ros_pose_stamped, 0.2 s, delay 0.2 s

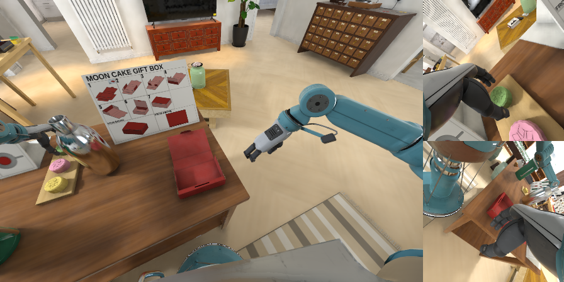R 411 -229 882, 15 -12 -98, -16 98 -14, 52, tips 16 14 124, 21 80 125, 4 81 125. L 642 557 816, 0 0 -100, -99 -14 0, 72, tips 15 -3 125, 21 -91 126, 4 -91 125. Base. Camera 172 -13 1288, 63 -11 -77, -17 -99 0
right_pose: {position: {x: 0.4115, y: -0.2289, z: 0.8820}, orientation: {x: -0.085, y: 0.992, z: -0.064, w: 0.068}}
right_gripper: {position: 0.0517}
right_thumb: {thumb_x: 0.0155, thumb_y: 0.0138, thumb_z: 0.1241}
right_index: {index_x: 0.0211, index_y: 0.0801, index_z: 0.1254}
right_middle: {middle_x: 0.0040, middle_y: 0.0809, middle_z: 0.1253}
left_pose: {position: {x: 0.6421, y: 0.5568, z: 0.8163}, orientation: {x: 0.756, y: -0.655, z: -0.001, w: 0.001}}
left_gripper: {position: 0.0723}
left_thumb: {thumb_x: 0.0153, thumb_y: -0.0035, thumb_z: 0.1246}
left_index: {index_x: 0.0212, index_y: -0.0905, index_z: 0.1256}
left_middle: {middle_x: 0.0040, middle_y: -0.0910, middle_z: 0.1253}
base: {forward: 0.0000, left: 0.0000, turn_left: 0.000}

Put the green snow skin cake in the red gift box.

right_pose: {position: {x: 0.4114, y: -0.2289, z: 0.8821}, orientation: {x: -0.085, y: 0.992, z: -0.064, w: 0.068}}
right_gripper: {position: 0.0523}
right_thumb: {thumb_x: 0.0155, thumb_y: 0.0143, thumb_z: 0.1248}
right_index: {index_x: 0.0209, index_y: 0.0809, index_z: 0.1252}
right_middle: {middle_x: 0.0041, middle_y: 0.0810, middle_z: 0.1253}
left_pose: {position: {x: 0.6419, y: 0.5561, z: 0.7913}, orientation: {x: 0.756, y: -0.655, z: -0.001, w: 0.000}}
left_gripper: {position: 0.0724}
left_thumb: {thumb_x: 0.0153, thumb_y: -0.0032, thumb_z: 0.1245}
left_index: {index_x: 0.0213, index_y: -0.0908, index_z: 0.1255}
left_middle: {middle_x: 0.0041, middle_y: -0.0915, middle_z: 0.1253}
base: {forward: 0.0000, left: -0.0001, turn_left: 0.000}
